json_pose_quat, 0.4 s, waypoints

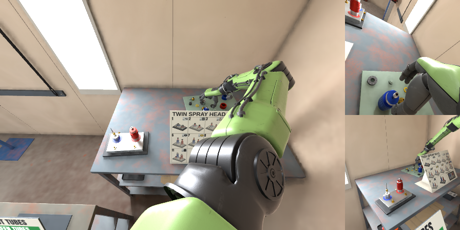R 289 -673 958, 0 0 -100, 99 15 0, 59, tips 15 10 125, 24 83 125, 7 84 125, -10 40 66. Base. Head -52 50. Camera 97 -61 1570, 39 -51 -77, -79 -61 0
{"arm": {"position": [0.289, -0.673, 0.958], "rotation": [0.000, -0.652, -0.758, 0.000], "gripper": 0.059, "thumb": [0.015, 0.010, 0.125], "index": [0.024, 0.083, 0.125], "middle": [0.007, 0.084, 0.125], "ring": [-0.010, 0.040, 0.066]}, "base": [0.000, 0.000, 0.000], "head": [-0.909, 0.873]}

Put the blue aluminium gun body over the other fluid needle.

{"arm": {"position": [0.288, -0.674, 0.886], "rotation": [0.001, -0.652, -0.759, 0.000], "thumb": [0.014, 0.009, 0.125]}}
